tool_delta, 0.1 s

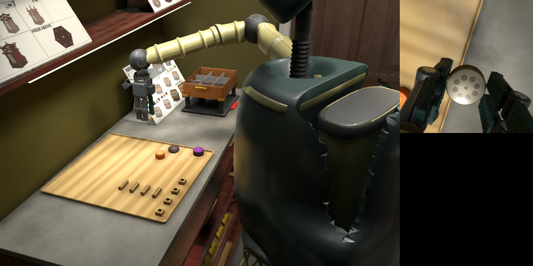R -251 691 1477, 0 100 0, 35 0 94, 44. Base. Camera 828, -1 47 88, 100 3 0

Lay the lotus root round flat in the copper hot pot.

R486552490500500500496 B500500500
